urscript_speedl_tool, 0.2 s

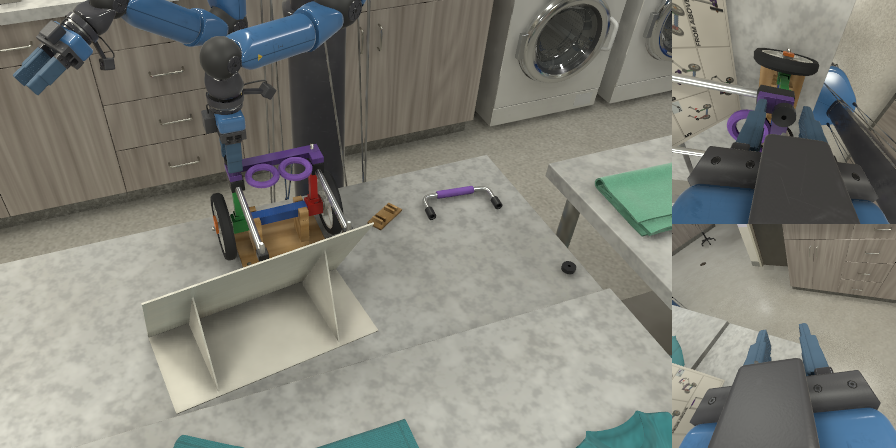R -579 647 1093, -61 42 -67, -74 0 67, 40. L -208 800 1056, -2 100 0, -35 -1 94, 45. Base. Camera 1062, 0 68 73, 100 0 0

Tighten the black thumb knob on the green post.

speedl(in_tool([0.000, 0.000, 0.000, 0.00, 0.00, 0.00]), a=5) # right
rq_move(146) # right
speedl(in_tool([0.002, 0.001, 0.000, 0.00, 0.00, -1.15]), a=5) # left
rq_move(133) # left
set_base([0.000, 0.000, 0.00])
